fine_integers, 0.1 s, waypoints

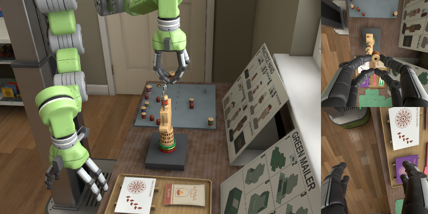R 200 -564 134, 0 1 -100, 98 -20 -1, 126, tips 18 -74 147, 18 74 147, -18 74 147, -18 -74 147. L 424 -288 320, 0 1 -100, 100 0 0, 14, tips 19 16 146, 18 -13 146, -18 -5 146, -18 6 146. Base. Camera 533 -1164 771, -14 84 -53, 99 13 -5
20032,-56417,13436,-24280,-19784,-39,12610,1842,-7384,14667,1842,7367,14672,-1842,7368,14672,-1842,-7366,14673,42448,-28798,32028,-22145,-22155,-101,1360,1884,1641,14630,1842,-1318,14625,-1842,-531,14563,-1842,588,14560,0,0,0

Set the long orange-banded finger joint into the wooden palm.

20081,-56377,13425,-24133,-19977,-51,12610,1842,-7381,14669,1842,7362,14674,-1842,7362,14675,-1842,-7362,14675,40863,-32036,31028,-22104,-22312,30,55,1879,787,14331,1842,-59,14147,-1842,574,14007,-1842,-552,14000,-1,0,0
